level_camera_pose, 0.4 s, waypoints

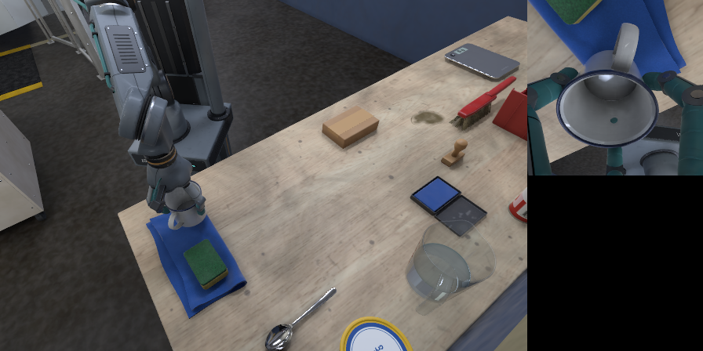R -227 564 408, 0 100 1, -85 0 52, 75, tips 0 -52 146, 36 20 146, -37 21 146. Camera 662, -5 76 65, 100 6 0
R443641352500600501415500552075t500500500i500500500m500500500

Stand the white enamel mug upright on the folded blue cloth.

R436644347500600500418500558060t500518497i472486490m529487490
